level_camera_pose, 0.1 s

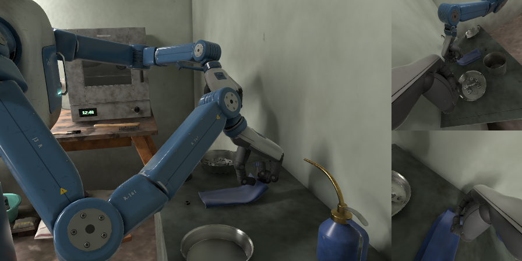R 165 439 852, -4 100 0, 99 4 16, 0, tips 25 53 154, 27 74 156, 9 62 98, -14 57 87, -30 57 79. L 73 325 1101, 2 100 -6, -39 6 92, 0, tips 30 -62 114, 25 -67 176, 8 -62 105, -14 -57 94, -32 -55 85. Camera 471, -1 30 95, 100 2 0
R541610463496600500599504516000t500500500i500500500m500500500r500500500l500500500 L518581525502600494461506592000t500500500i500500500m500500500r500500500l500500500

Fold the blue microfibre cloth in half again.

R539606463498600500599502516000t502519490i504481488m500500496r500501496l500501497 Li500498501l501499500
